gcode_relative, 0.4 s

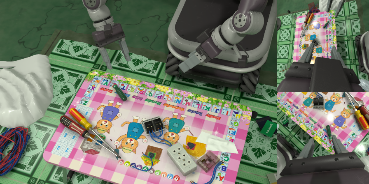R 475 -268 362, 37 42 -83, 76 -65 0, 60. L 518 -9 490, 13 -64 -76, -94 16 -30, 60. Camera 1347 201 1429, -56 -26 -78, -34 94 -7

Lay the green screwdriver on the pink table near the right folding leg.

T1 G91 G1 X-8.0 Y0.4 Z14.0 A-0.1 B0.0 C0.2 S59.7
